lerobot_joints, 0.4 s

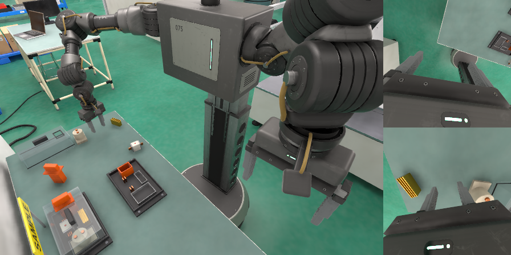R joints 87 59 -124 113 -56 -15 -141, 395 -408 43, 0 0 -100, 98 19 0, 48. L joints -17 138 14 114 -60 37 138, 422 455 406, 0 0 -100, 0 -100 0, 110. Torso joints 803. Base. Camera 662 484 719, -55 -52 -65, -68 74 -2
{"right_j1.pos": 87.2, "right_j2.pos": 58.6, "right_j3.pos": -124.3, "right_j4.pos": 112.7, "right_j5.pos": -55.9, "right_j6.pos": -15.1, "right_j7.pos": -140.8, "right_grip.pos": 44, "left_j1.pos": -17.2, "left_j2.pos": 137.7, "left_j3.pos": 14.3, "left_j4.pos": 113.7, "left_j5.pos": -60.0, "left_j6.pos": 36.6, "left_j7.pos": 137.6, "left_grip.pos": 100, "t1.pos": 802.8, "forward.pos": 0.0, "left.pos": 0.0, "turn_left.pos": 0.0}

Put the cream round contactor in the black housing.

{"right_j1.pos": 88.4, "right_j2.pos": 59.6, "right_j3.pos": -122.0, "right_j4.pos": 114.7, "right_j5.pos": -59.5, "right_j6.pos": -14.3, "right_j7.pos": -121.7, "right_grip.pos": 63, "left_j1.pos": -17.2, "left_j2.pos": 137.7, "left_j3.pos": 14.3, "left_j4.pos": 113.7, "left_j5.pos": -60.0, "left_j6.pos": 36.6, "left_j7.pos": 137.5, "left_grip.pos": 100, "t1.pos": 802.7, "forward.pos": 0.0, "left.pos": 0.0, "turn_left.pos": 0.0}
